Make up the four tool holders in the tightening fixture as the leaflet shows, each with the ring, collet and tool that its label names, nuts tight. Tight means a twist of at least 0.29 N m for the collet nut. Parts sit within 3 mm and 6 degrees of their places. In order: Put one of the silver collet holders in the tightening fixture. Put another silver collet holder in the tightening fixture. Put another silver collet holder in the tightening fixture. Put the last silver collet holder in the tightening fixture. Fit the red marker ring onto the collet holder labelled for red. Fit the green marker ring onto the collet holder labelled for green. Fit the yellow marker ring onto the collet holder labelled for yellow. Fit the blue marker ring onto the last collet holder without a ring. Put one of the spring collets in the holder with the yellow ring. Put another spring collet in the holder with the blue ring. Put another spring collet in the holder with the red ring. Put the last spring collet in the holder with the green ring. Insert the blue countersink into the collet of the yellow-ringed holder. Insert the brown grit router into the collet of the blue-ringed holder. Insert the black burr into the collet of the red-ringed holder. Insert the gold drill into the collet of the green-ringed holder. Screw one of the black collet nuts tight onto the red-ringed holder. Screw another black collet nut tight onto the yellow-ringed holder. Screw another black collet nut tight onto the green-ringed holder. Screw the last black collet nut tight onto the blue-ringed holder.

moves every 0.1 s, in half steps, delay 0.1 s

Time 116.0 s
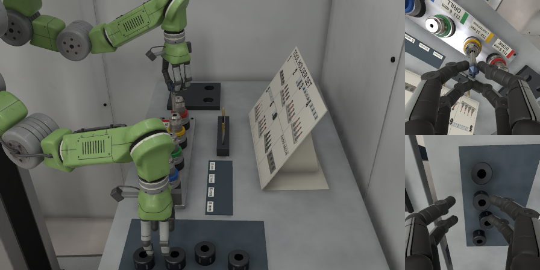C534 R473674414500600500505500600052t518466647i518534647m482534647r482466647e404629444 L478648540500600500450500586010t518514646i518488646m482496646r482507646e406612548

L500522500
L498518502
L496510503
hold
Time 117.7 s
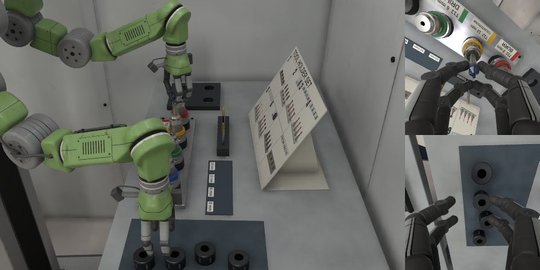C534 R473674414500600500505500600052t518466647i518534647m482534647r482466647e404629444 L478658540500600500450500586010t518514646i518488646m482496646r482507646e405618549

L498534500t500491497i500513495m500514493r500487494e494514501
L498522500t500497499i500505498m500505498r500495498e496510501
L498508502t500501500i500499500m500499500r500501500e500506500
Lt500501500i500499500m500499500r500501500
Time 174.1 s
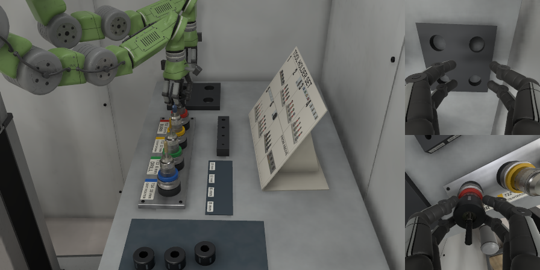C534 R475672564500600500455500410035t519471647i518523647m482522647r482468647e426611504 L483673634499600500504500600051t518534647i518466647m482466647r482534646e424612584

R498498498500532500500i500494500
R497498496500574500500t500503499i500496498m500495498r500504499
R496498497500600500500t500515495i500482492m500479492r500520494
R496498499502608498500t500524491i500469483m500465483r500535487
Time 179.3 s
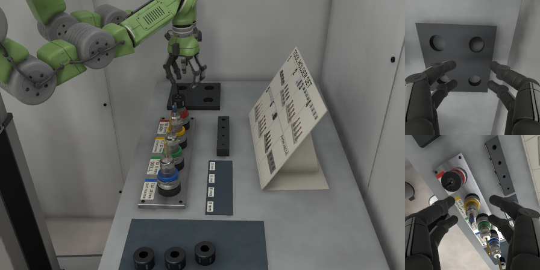C534 R486649545500600501592500460054t518465647i518535647m482535647r482466647e429598493 L483673634499600500504500600051t518534647i518466647m482466647r482534646e424611584

R547534381498448500500
R541536382500448500500
R536536380500446500500
R532536377498446500500
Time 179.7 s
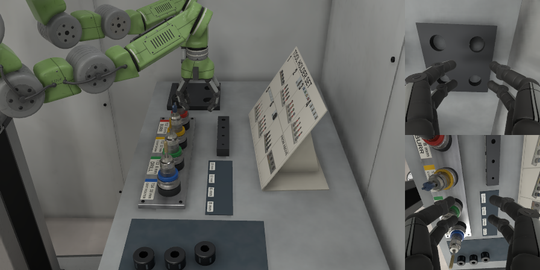C534 R494656524500600501600501493054t518465647i518535647m482535647r482466647e430605483 L483673634499600500504500600051t518534647i518466647m482466647r482534646e424611584

R528536375498446498500
R524538374500446498500e499548446 Le502498502
R517538373500446500500
R513536373498446500500
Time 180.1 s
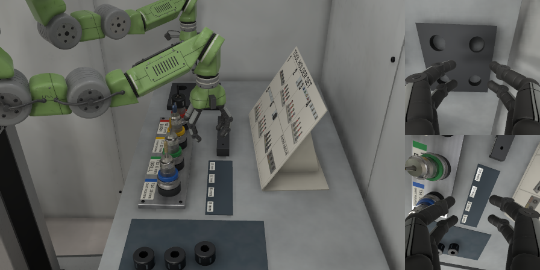C534 R501664497500600501595500532054t518465647i518535647m482535647r482466647e430614471 L483673634499600500504500600051t518534647i518466647m482466647r482534646e424611584

R509534374498446498500
R503536372498446498500
R497536371498446500500
R493536372500446500500
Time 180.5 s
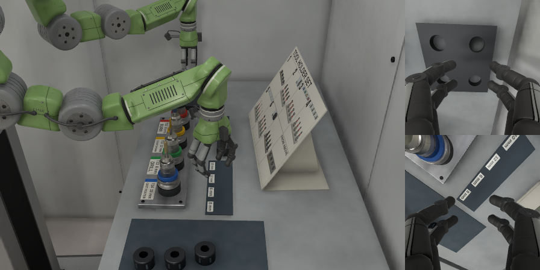C534 R502672467499600501572500570054t518465647i518535647m482534647r482466647e427624457 L483673634499600500504500600051t518534647i518466647m482466647r482534646e424610585

R489536374500448498500
R485538373498448498500
R481536375498448498500
R478538384498452500500
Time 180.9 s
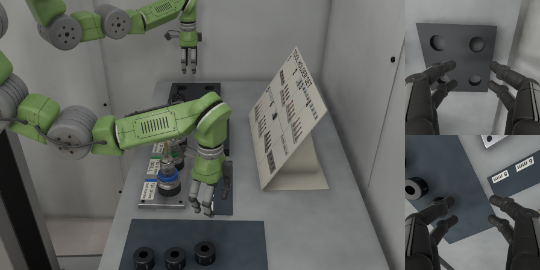C534 R500680444500600501545499590054t518465647i518535647m482534647r482466647e425628450 L483673634499600500504500600051t518534647i518466647m482466647r482534646e424610585

R476542396498456500500
R482542426498468498500
R488536455500482498500
R493520481
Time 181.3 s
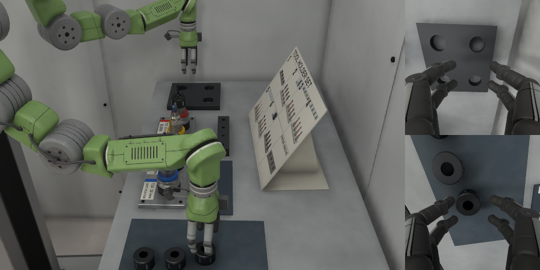C534 R496688425500600501519499598054t518465647i518535647m482534647r482466647e422633443 L483673634499600500504500600051t518534647i518466647m482466647r482534646e424610585

R497506494498498500500
hold
Re500508502
hold
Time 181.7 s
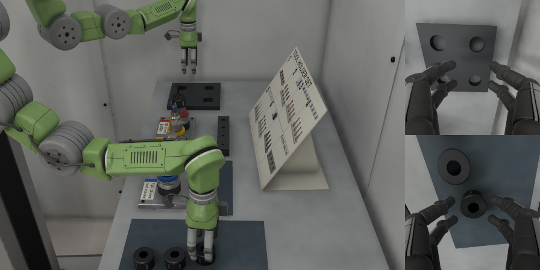C534 R496690424499600500517500599054t518465647i518535647m482534647r482466647e422633443 L483673634499600500504500600051t518534647i518466647m482466647r482534646e424610585

hold
R500510500
R500520500500500498500t501504500i500497500m500497500r500503500
R500526500t501509500i500491500m500491500r500509500
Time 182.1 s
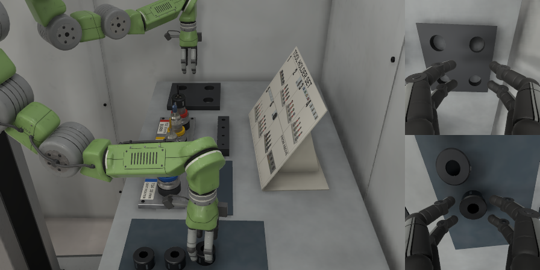C534 R496693424500600500517500599052t518466647i518534647m482534647r482467647e422635443 L483673634499600500504500600051t518534647i518466647m482466647r482534646e424610585

R500524500t500510500i500491500m500491500
R498518500t500509497i500488497m500488497r500512497
R498508500t500503500i500498500m500498500r500502500
Rt500505499i500494499m500494499r500506499
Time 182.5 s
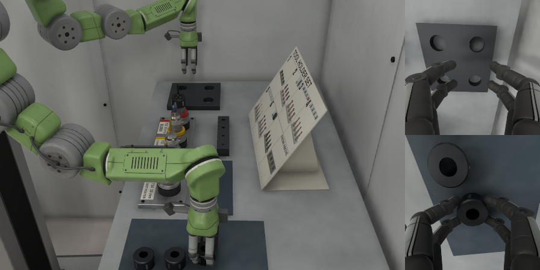C534 R497696424500600500517500599035t519475646i518526646m482525646r482475646e422635443 L483673634499600500504500600051t518534647i518466647m482466647r482534646e424610585

Rt500516495i500479493m500479493r500520493
Rt500526489i500464484m500465484r500534484
Rt500526489m500466484r500534484
Rt499518494i500475491m500476491r500524491
Rt499516495i500477492m500478493r500522493
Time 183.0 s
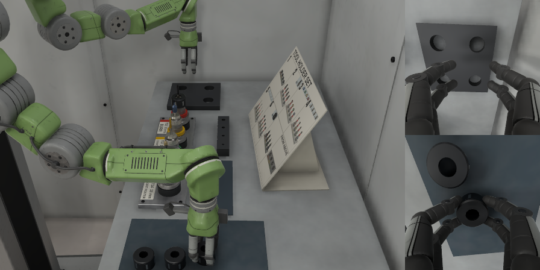C534 R497696424500600500517500599030t520477646i518523646m482523646r482477646e422635443 L483673634499600500504500600051t518534647i518466647m482466647r482534646e424610585

Rt499515495i500479492m500479493r500521493
Rt499514495i500479493m500480493r500520493
Ri500480493m500481493r500519493
R498502500t499513496i500481494m500482494r500518494
Ri500482494
Ri500481494r500519494
Rt498515494i501478492m501479492r501521492
Rt498517494i501476491m501477491r501524491
R498492500i501475491m501476491
R498474502502498500500m501476491r501525491
R502446512500490500500t499515495i501479493m501480493r501521493
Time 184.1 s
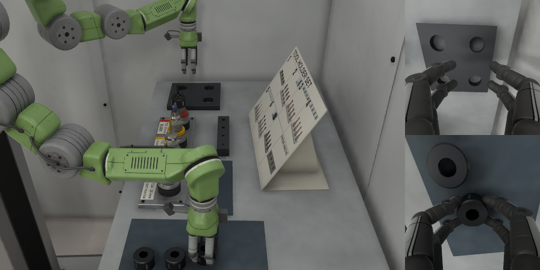C534 R496696424500600500517500599030t519477646i518523646m482523646r482477646e421635443 L483673634499600500504500600051t518534647i518466647m482466647r482534646e424611585

R501422526500480500500t499517494i501477491m501477492r501523492
R500410548500466500500i501476491m501476491r501524491
R500410573500450500500i501476491m501477491r501523491e509480523
R500418591500436500500i501476491m501477491r501523491e512482529
